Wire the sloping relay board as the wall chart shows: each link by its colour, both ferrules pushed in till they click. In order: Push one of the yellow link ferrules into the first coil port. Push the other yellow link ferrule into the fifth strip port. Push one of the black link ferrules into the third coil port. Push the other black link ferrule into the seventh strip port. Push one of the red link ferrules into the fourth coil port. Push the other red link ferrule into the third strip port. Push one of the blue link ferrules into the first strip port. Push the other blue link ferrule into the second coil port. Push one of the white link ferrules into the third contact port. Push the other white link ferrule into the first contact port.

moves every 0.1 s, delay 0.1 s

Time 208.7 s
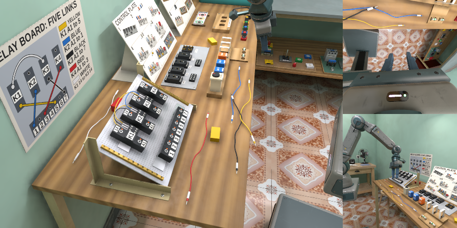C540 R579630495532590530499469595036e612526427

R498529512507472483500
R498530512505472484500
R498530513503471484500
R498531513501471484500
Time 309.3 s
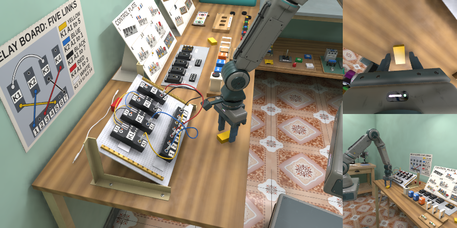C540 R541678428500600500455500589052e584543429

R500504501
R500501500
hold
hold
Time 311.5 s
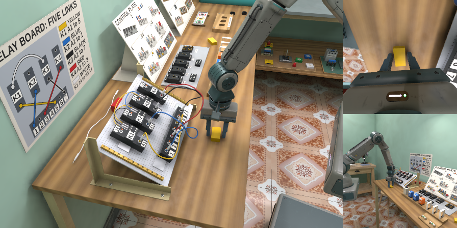C540 R533681431501600500402501518046e583550441

hold
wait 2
R502489501501500502500
R505478504503499502500
R513471512506499500500
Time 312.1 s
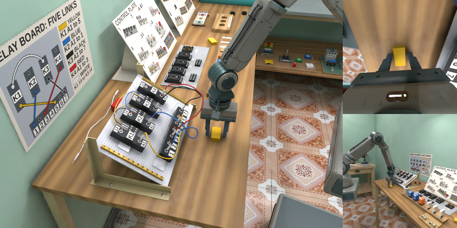C540 R533679431500600501402500518046e584549441

R522471522508500497500
R527468535511502493500
R527465545515503490500
R520462550516504489500
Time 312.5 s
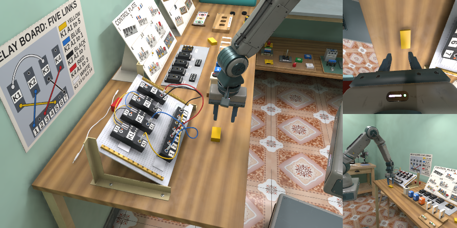C540 R541667440503599512402501518046e593539436

R512460552517505489500
R502457554517507490500
R494455551517507492500e499501499
R484455543516507494500
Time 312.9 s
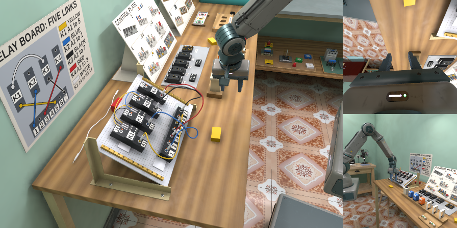C540 R546650462519592534404510527046e598534432

R479456535515506496500
R476461525512504499500
R478468518509503502500
R482476513506502504500
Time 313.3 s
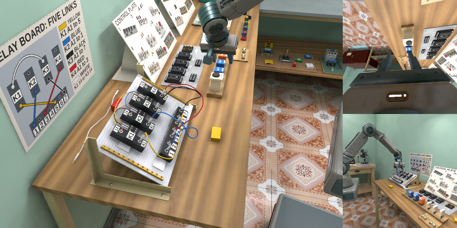C540 R540634476527583548407510536046e595536432

R485482509504501504500
R491490504
R497496501
hold
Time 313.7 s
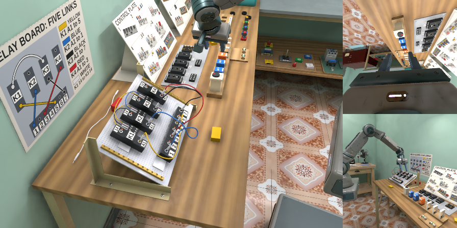C540 R533624480525581554408502539046e595536431

hold
B503500502
B513500509
B528500517
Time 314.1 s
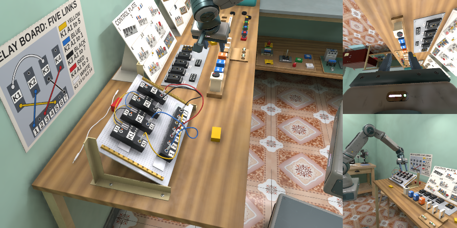C540 R532624480524581554408502538046e594536431

B542501522
R497502501 B553501525
B560501531
R499500499 B563501534
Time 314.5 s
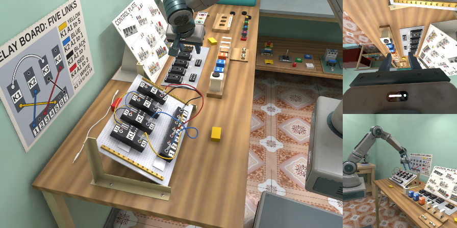C540 R508624476519581556404502529046e577536432

B561501535
B556500534
B547500529
B535499522
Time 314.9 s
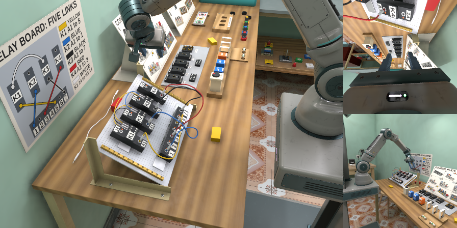C540 R477624469513581558402502520046e551536433

B521499514
R502499501
hold
hold
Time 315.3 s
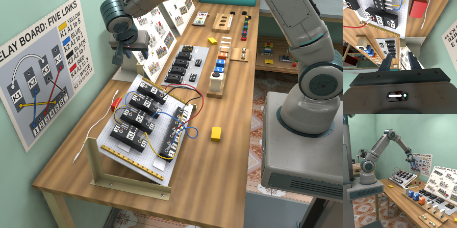C540 R468624467512581558401502517046e540536433

hold
hold
hold
hold
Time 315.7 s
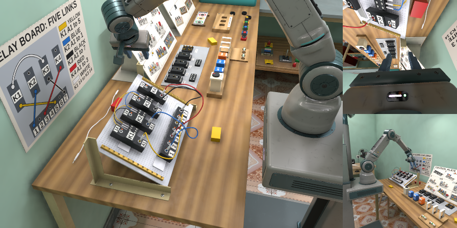C540 R468624467511581558401502516046e540536433

hold
hold
hold
R492502506500501501490 B500500500
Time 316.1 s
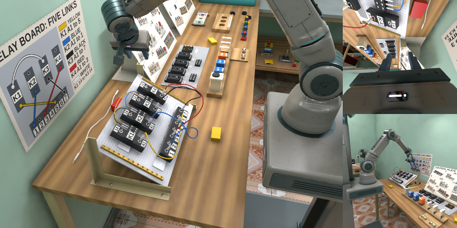C540 R468624467511581558401502516046e540536433

R483505514500503503500
R475513521501504503500
R470520525502503502500
R466531527504501501500
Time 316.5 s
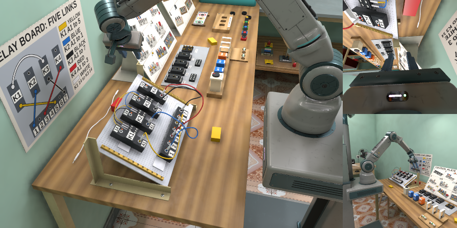C540 R461627473511581558402499520036e535541435

R465540528505500500500
R467548526506500499500
R469551524507499498500
R474552521507498498500
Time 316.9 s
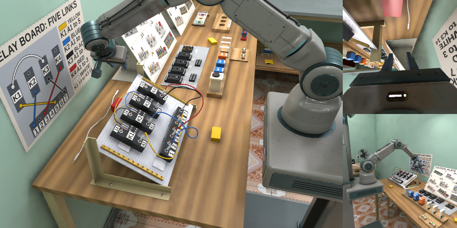C540 R447645484513576564402499521036e520558438

R480550519506498498500
R486545516505499499500
R491539512503500500500
R496531509501501500500
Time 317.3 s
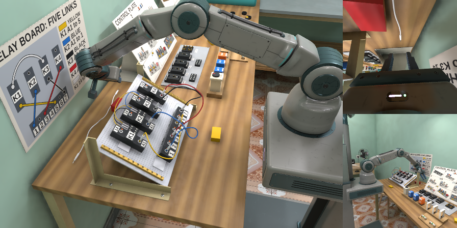C540 R439662491514571569402500520036e509580439

R500523507500501500500
R501513504
R500505501500500500500
hold
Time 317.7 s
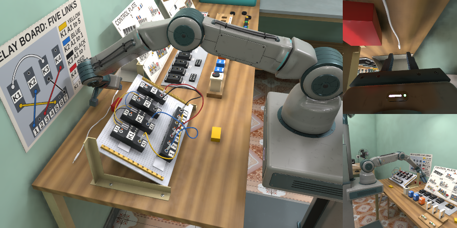C540 R439673494515570569402500521036e506589440

hold
hold
hold
R501506503500500500484
R502513505
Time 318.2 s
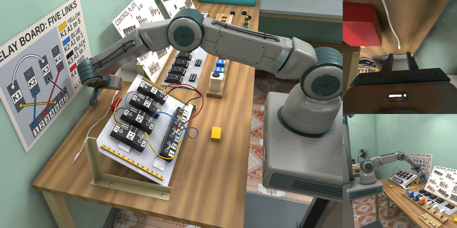C540 R439673494515570569402500521036e506590440

R502516505
R501512503
R500509502
R500507501
